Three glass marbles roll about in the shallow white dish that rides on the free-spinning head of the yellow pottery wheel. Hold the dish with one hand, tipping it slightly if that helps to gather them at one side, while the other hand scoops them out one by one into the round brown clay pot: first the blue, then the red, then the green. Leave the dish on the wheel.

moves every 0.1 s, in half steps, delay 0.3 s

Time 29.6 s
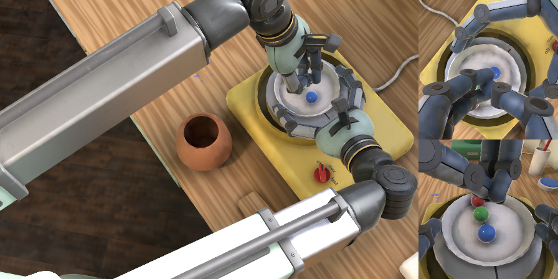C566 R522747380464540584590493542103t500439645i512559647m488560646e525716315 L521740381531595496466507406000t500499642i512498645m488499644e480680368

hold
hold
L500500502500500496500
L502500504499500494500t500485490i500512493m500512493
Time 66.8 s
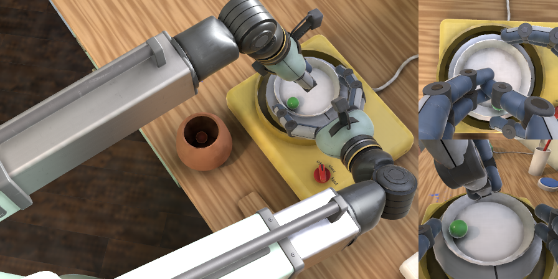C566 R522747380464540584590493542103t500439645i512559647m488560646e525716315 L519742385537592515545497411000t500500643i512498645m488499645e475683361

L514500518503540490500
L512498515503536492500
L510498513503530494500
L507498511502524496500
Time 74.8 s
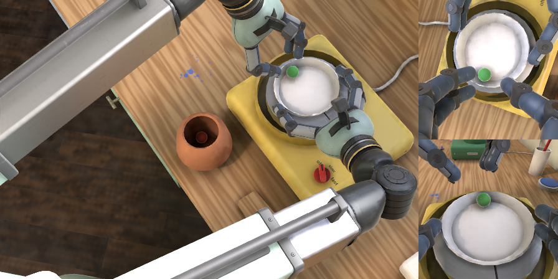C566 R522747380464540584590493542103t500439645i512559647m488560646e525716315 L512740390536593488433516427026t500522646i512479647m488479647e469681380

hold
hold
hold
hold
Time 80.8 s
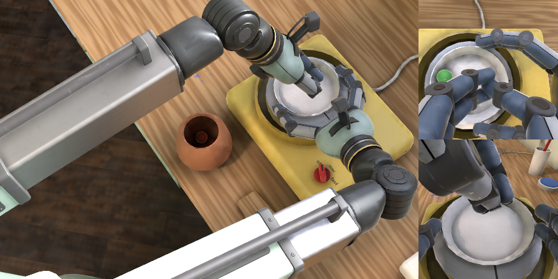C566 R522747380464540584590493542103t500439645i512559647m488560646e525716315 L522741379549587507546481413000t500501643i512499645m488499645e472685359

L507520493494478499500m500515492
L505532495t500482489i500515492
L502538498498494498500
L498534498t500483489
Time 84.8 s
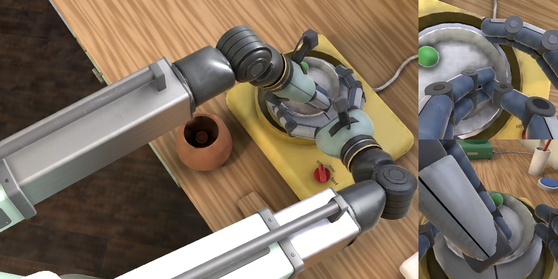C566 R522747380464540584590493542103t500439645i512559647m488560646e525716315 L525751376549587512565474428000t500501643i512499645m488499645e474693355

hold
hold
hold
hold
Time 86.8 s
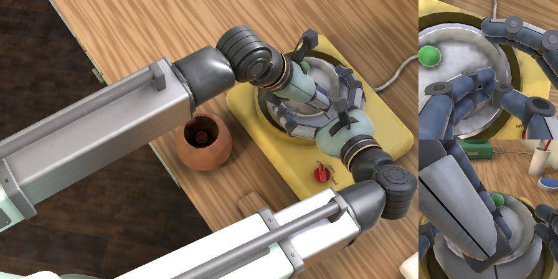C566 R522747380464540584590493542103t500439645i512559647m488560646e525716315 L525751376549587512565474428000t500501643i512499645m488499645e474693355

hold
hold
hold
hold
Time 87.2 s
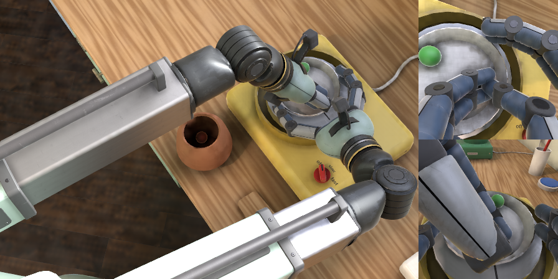C566 R522747380464540584590493542103t500439645i512559647m488560646e525716315 L525751376549587512565474428000t500501643i512499645m488499645e474693355

hold
hold
hold
hold
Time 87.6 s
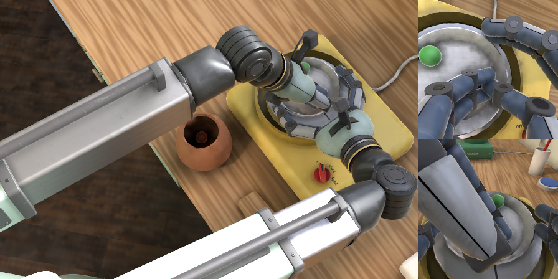C566 R522747380464540584590493542103t500439645i512559647m488560646e525716315 L525751376549587512565474428000t500501643i512499645m488499645e474693355

hold
hold
hold
hold
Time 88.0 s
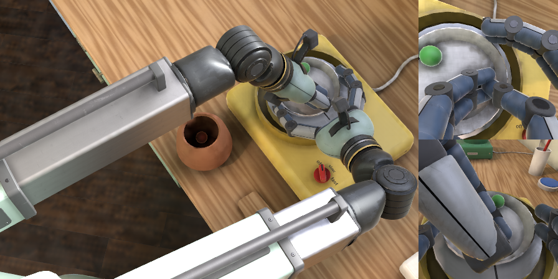C566 R522747380464540584590493542103t500439645i512559647m488560646e525716315 L525751376549587512565474428000t500501643i512499645m488499645e474693355

hold
L498478502
L498458502
L498444502
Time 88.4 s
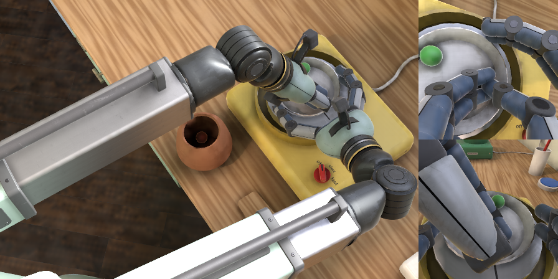C566 R522747380464540584590493542103t500439645i512559647m488560646e525716315 L525751376549587512565474428000t500501643i512499645m488499645e474693355

L498444502
L498460502
L498476502
hold
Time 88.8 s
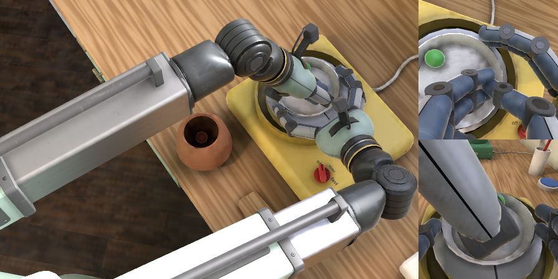C566 R522747380464540584590493542103t500439645i512559647m488560646e525716315 L525745376549587512565474428000t500501643i512499645m488499645e474687355

hold
hold
hold
hold
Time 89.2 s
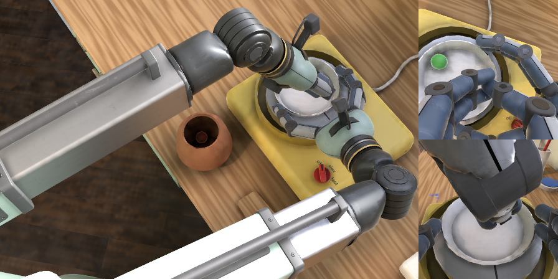C566 R522747380464540584590493542103t500439645i512559647m488560646e525716315 L525741377549587512565474428000t500501643i512499645m488499645e474685356

L496498502502502504500t500486491i500511493m500512493
L493498507505506507500t500500497i500498498m500498498
L489498509510512513500t500517502i500484501m500484501
L488498514512516519500t500521502i500483501m500483501
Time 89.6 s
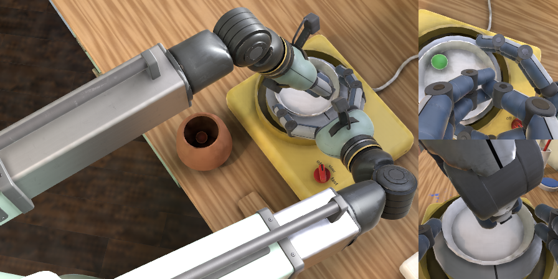C566 R522747380464540584590493542103t500439645i512559647m488560646e525716315 L525741377548587512565474428000t500501643i512499645m488499645e474685356

L486496518515518522500t500520503i500481502m500481502
L484494520515520526500
L482494520515520526500
L484494518515520524500
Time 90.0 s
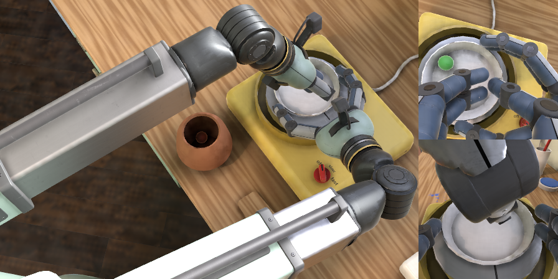C566 R522747380464540584590493542103t500439645i512559647m488560646e525716315 L523741379541590514561485422019t500520645i512484646m488484646e477683356

L486496516513518521500
L488496514510514519500
L489496511508510515500
L493496507507508509500
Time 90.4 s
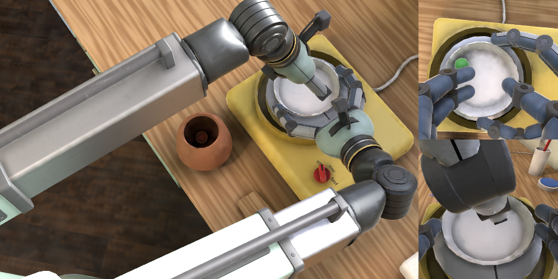C566 R522747380464540584590493542103t500439645i512559647m488560646e525716315 L520741382531594517553498415029t500524645i512477646m488477646e481681357

L495498505
L496498502502502502500
hold
hold
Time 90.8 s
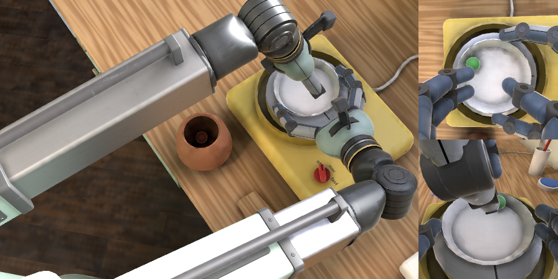C566 R522747380464540584590493542103t500439645i512559647m488560646e525716315 L518740384525595520548506412030t500524645i512477646m488477646e482680357

hold
hold
hold
hold
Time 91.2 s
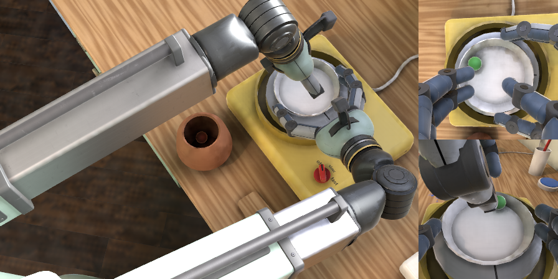C566 R522747380464540584590493542103t500439645i512559647m488560646e525716315 L518740384524595521547507412030t500524645i512477646m488477646e482680358

hold
hold
L501502490496498497500t500496500i500504500m500504500
L502506480493496493500
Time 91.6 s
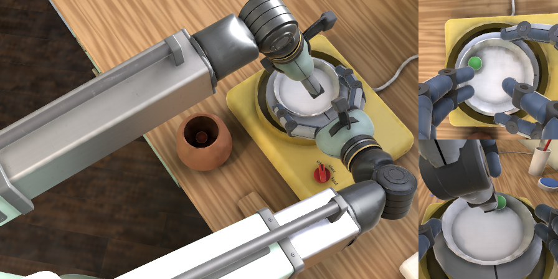C566 R522747380464540584590493542103t500439645i512559647m488560646e525716315 L518740384524595521547507412030t500524645i512477646m488477646e482680358

L502518470491494491500t500496500i500504500
L502528466491494489500t500496500i500504500m500504500
L501538472t500496500i500504500m500504500
L500538484t500496500i500504500m500504500
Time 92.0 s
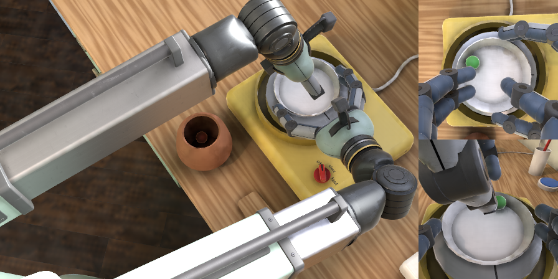C566 R522747380464540584590493542103t500439645i512559647m488560646e525716315 L519741382526595519549504413024t500521645i512480646m488480646e481681356

L499534494t500496500i500504500m500504500
L500530498t500496500i500504500m500504500
L500524498t500496500i500504500m500504500
L500518498t500496500i500504500m500504500
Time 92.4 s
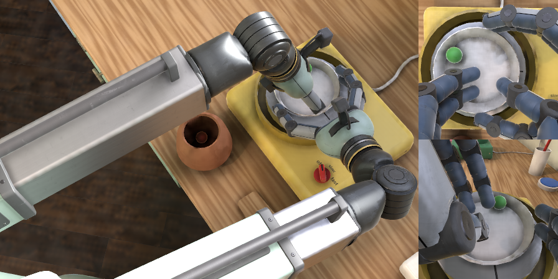C566 R522747380464540584590493542103t500439645i512559647m488560646e525716315 L519747378529594516551499414015t500516645i512484646m488484646e480687354

L498512498t500496500i500504500m500504500
Lt500496500i500504500
L498508498498500500500t500496500i500504500m500503500
Lt500496500i500505500m500503501
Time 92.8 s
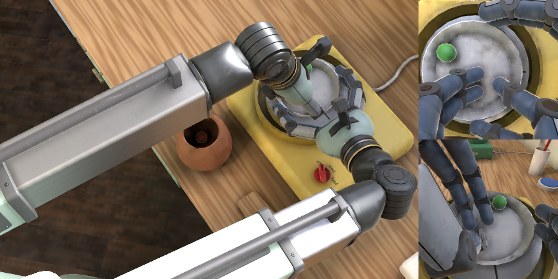C566 R522747380464540584590493542103t500439645i512559647m488560646e525716315 L519751377529594516551499414006t500512645i512489646m488488646e480690354

Lt500496500i500505500
Lm500502501
Lm500502501
Lm500502501
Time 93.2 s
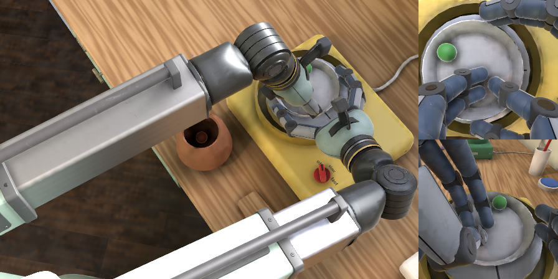C566 R522747380464540584590493542103t500439645i512559647m488560646e525716315 L519751377529594516551499414000t500507645i512493647m488491645e480690354

Lm500502501
Lm500497501
Lt500493497i500506497m500502499
Lt500484492i500513494m500509496
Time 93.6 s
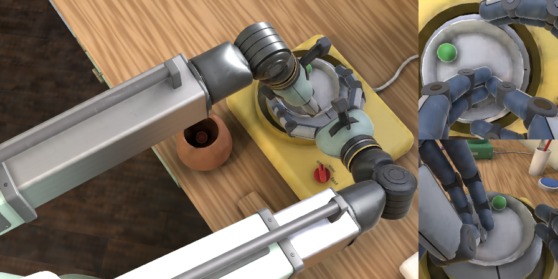C566 R522747380464540584590493542103t500439645i512559647m488560646e525716315 L519751377529594516551499414000t500506645i512495647m488494645e480690354

Lt500476485i500520489m500516492
Lt500475483i500521488m500518491
hold
Lt500478485
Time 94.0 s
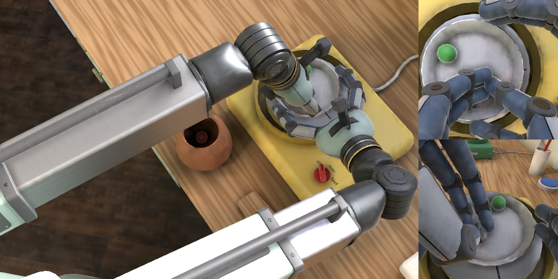C566 R522747380464540584590493542103t500439645i512559647m488560646e525716315 L519751377529594516551499414000t500502644i512497646m488496644e480690354

hold
hold
hold
hold
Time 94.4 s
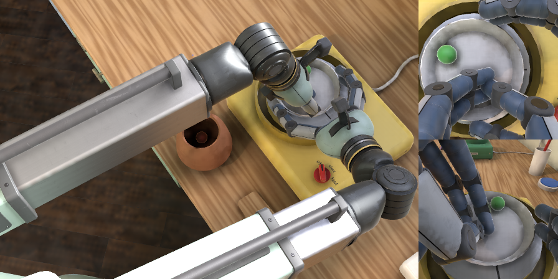C566 R522747380464540584590493542103t500439645i512559647m488560646e525716315 L519752377529594516551499414000t500500643i512499645m488497643e480690354

L500496500
L500478500
L498458500
L496444500
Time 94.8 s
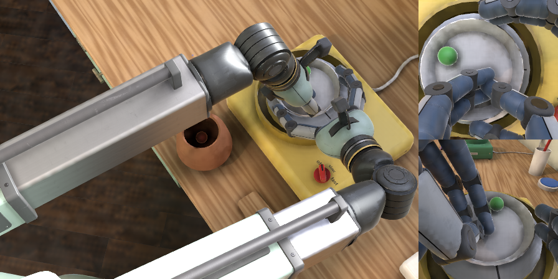C566 R522747380464540584590493542103t500439645i512559647m488560646e525716315 L519752377529594516551499414000t500500643i512499645m488497643e480690354

L494446501
L496462500
hold
hold
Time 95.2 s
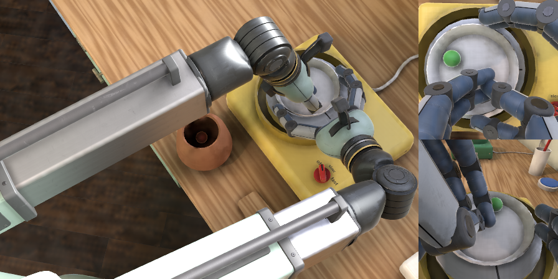C566 R522747380464540584590493542103t500439645i512559647m488560646e525716315 L519744377529594516551499414000t500500643i512499645m488497643e480684354

hold
hold
L497498508502496500500t500481487i500517490m500514493
L496496515506492501500t500494495i500505496m500503498
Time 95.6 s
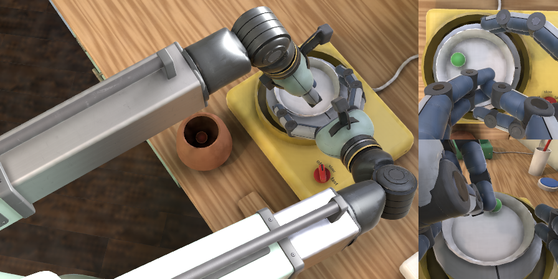C566 R522747380464540584590493542103t500439645i512559647m488560646e525716315 L519742377529594516551499414000t500500643i512499645m488497643e480682354

L495496523508486501500t500513501i500488500m500489502
L493494525510482503500t500520503i500480502m500482503
L491494527512480503500t500520503m500483503
L491492525512482503500i500487502
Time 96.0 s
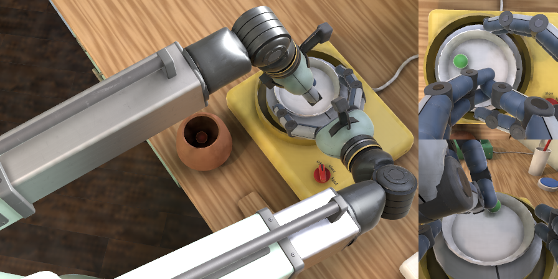C566 R522747380464540584590493542103t500439645i512559647m488560646e525716315 L519742379529594518553500415000t500501643i512498645m488497644e480682354

L492492521510486501500
L494492517506488501500
L495494511
hold
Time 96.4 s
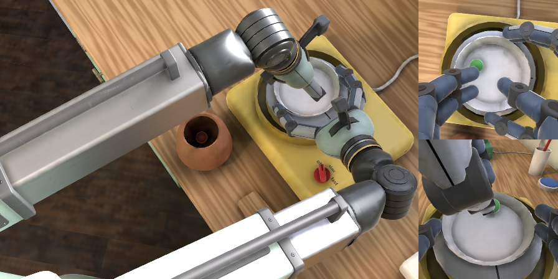C566 R522747380464540584590493542103t500439645i512559647m488560646e525716315 L517741383525593528562507422025t500522646i512479647m488480647e481682353

hold
hold
hold
hold
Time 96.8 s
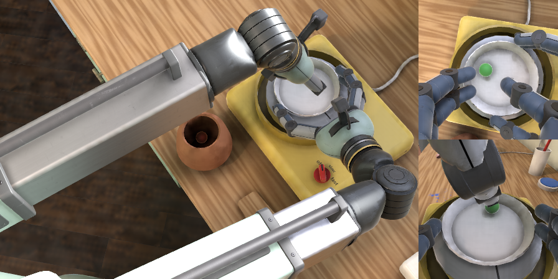C566 R522747380464540584590493542103t500439645i512559647m488560646e525716315 L517740385523593530565508424026t500522646i512479647m488479647e482681353

hold
hold
hold
hold
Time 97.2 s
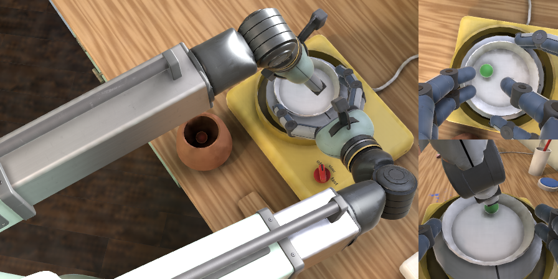C566 R522747380464540584590493542103t500439645i512559647m488560646e525716315 L517740385523593530565508424026t500522646i512479647m488479647e482681353

hold
hold
hold
hold
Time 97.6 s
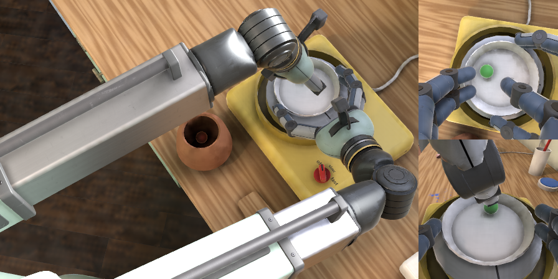C566 R522747380464540584590493542103t500439645i512559647m488560646e525716315 L517740385523593530565508424026t500522646i512479647m488479647e482681353

hold
hold
hold
hold
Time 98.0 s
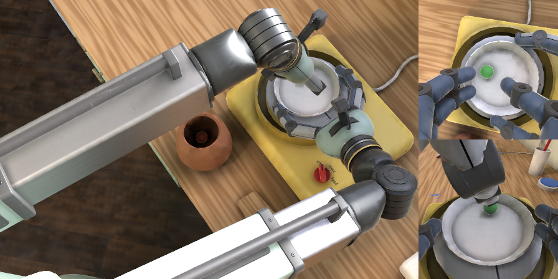C566 R522747380464540584590493542103t500439645i512559647m488560646e525716315 L517740385523593530565508424026t500522646i512479647m488479647e482681353

hold
hold
hold
hold
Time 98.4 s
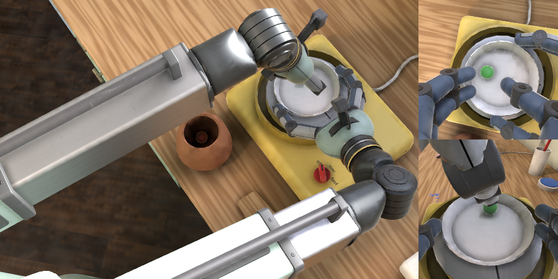C566 R522747380464540584590493542103t500439645i512559647m488560646e525716315 L517740385523593530565508424026t500522646i512479647m488479647e482681353

hold
hold
hold
hold
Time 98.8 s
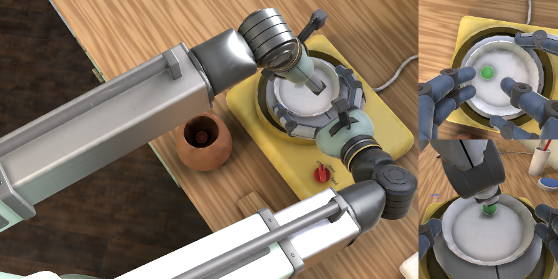C566 R522747380464540584590493542103t500439645i512559647m488560646e525716315 L517740385523593530565508424026t500522646i512479647m488479647e482681353

L503514506
L507528509502500500500
L510542513
L509546511
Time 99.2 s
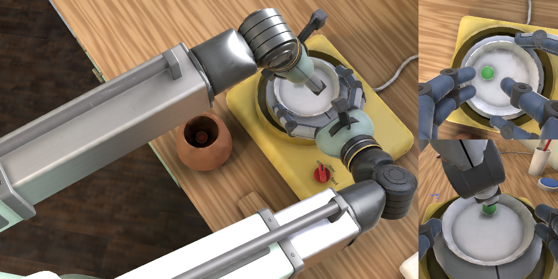C566 R522747380464540584590493542103t500439645i512559647m488560646e525716315 L517740385523593530565508424026t500522646i512479647m488479647e482682353

L507542509
L505534505
L502518504
L500508502
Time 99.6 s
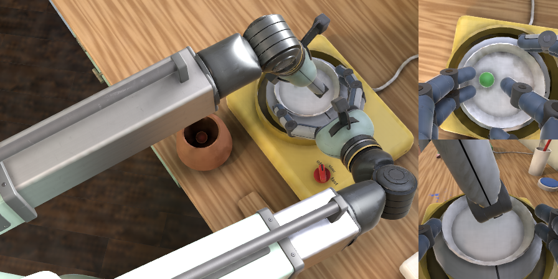C566 R522747380464540584590493542103t500439645i512559647m488560646e525716315 L518747387523592531565509424026t500522646i512479647m488479647e484688355

hold
hold
hold
Lt500490500i500511500m500510500
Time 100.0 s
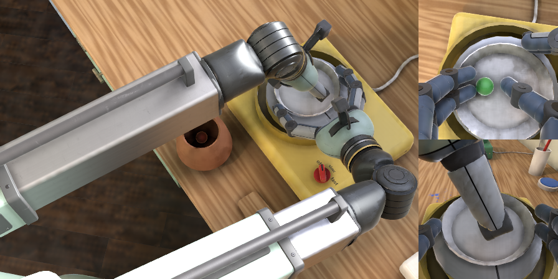C566 R522747380464540584590493542103t500439645i512559647m488560646e525716315 L519751387523592531565509424026t500522646i512479647m488479647e484691355

Lt500496499i500503499m500503499
Lt500493498i500506498m500505498
Lt500492496i500506497m500507497
Lt500494498i500504499m500505499
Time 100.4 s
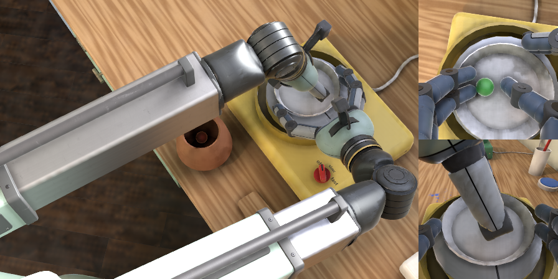C566 R522747380464540584590493542103t500439645i512559647m488560646e525716315 L519751387523592531565509424019t500518646i512482647m488482647e484691355

Lt500498500i500501500m500503500
L498494500t500500501m500504500
L498484502m500505499
L498470500t500498500
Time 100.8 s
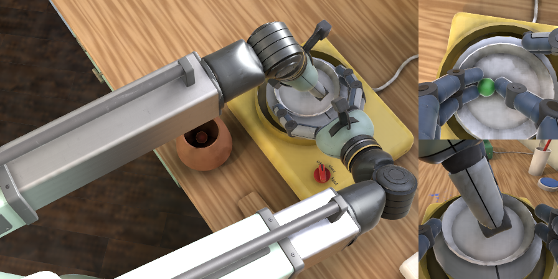C566 R522747380464540584590493542103t500439645i512559647m488560646e525716315 L519751387523592531565509424012t500515644i512488645m488483646e484691355

L494458499t500497499i500500501
L492452497
L487450495i500501500
L485462496t500497499
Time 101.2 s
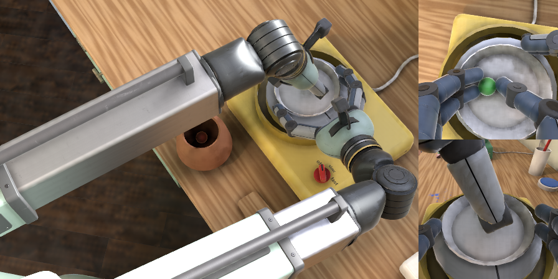C566 R522747380464540584590493542103t500439645i512559647m488560646e525716315 L519748387523592531565509424014t500516645i512487645m488484647e484688355

L490476497
L494488501
hold
hold
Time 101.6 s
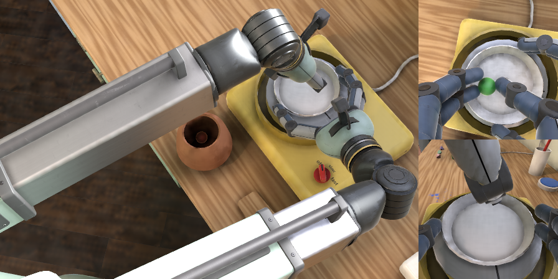C566 R522747380464540584590493542103t500439645i512559647m488560646e525716315 L517741386523592531565509424014t500516645i512487646m488484647e482682354

hold
L483498494502500500500
L468498486506498497500
L447498474509494495500
L429500464513492492500
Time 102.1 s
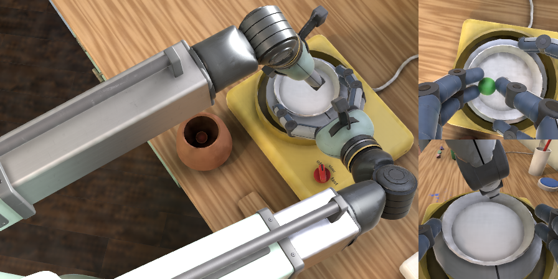C566 R522747380464540584590493542103t500439645i512559647m488560646e525716315 L517740386523592531565509424013t500516645i512487645m488484647e481682354

L410500452517488490500
L395498446521488487500
L384500441523486487500
L382504443523486487500
